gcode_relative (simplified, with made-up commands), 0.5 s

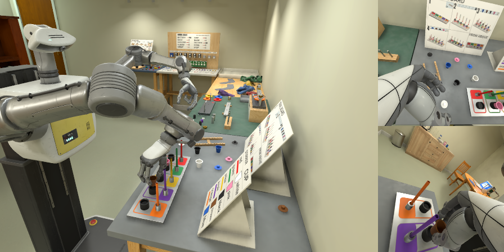R 470 -53 73, -11 -2 -99, -59 -81 8, 21, tips 15 31 135, 26 68 135, 7 69 136, -11 44 68. L 469 400 221, -25 -65 -72, -84 -23 50, 47, tips 13 -19 134, 26 -82 136, 7 -82 136, -11 -43 71. Base. Camera 748 -661 579, -21 89 -40, 97 24 1

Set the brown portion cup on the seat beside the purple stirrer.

T1 G91 G1 X-1.7 Y-0.6 Z-5.6 A0.4 B0.3 C-1.4 S18.8
T1 M100 (ring) 0.0 0.3 1.3
